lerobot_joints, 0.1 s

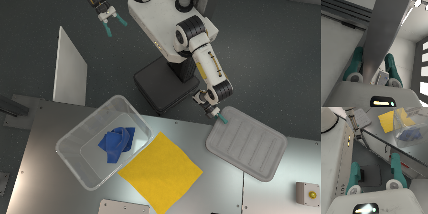R joints 20 -1 10 147 -121 -69 -146, 282 -58 372, -6 83 -56, 100 9 3, 72. L joints 83 100 -1 99 15 -93 -83, 46 552 11, -15 95 -26, -5 25 97, 51. Torso joints 780. Camera 498 538 1296, -17 -20 -97, -80 59 2
{"right_j1.pos": 20.1, "right_j2.pos": -0.7, "right_j3.pos": 10.2, "right_j4.pos": 146.6, "right_j5.pos": -120.5, "right_j6.pos": -69.4, "right_j7.pos": -146.5, "right_grip.pos": 100, "left_j1.pos": 82.9, "left_j2.pos": 100.0, "left_j3.pos": -1.5, "left_j4.pos": 99.2, "left_j5.pos": 15.5, "left_j6.pos": -93.3, "left_j7.pos": -83.0, "left_grip.pos": 71, "t1.pos": 779.7}

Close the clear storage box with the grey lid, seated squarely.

{"right_j1.pos": 20.1, "right_j2.pos": -0.7, "right_j3.pos": 10.2, "right_j4.pos": 146.6, "right_j5.pos": -120.5, "right_j6.pos": -69.4, "right_j7.pos": -146.5, "right_grip.pos": 100, "left_j1.pos": 82.8, "left_j2.pos": 100.0, "left_j3.pos": -1.4, "left_j4.pos": 99.3, "left_j5.pos": 15.5, "left_j6.pos": -93.2, "left_j7.pos": -83.0, "left_grip.pos": 15, "t1.pos": 779.7}
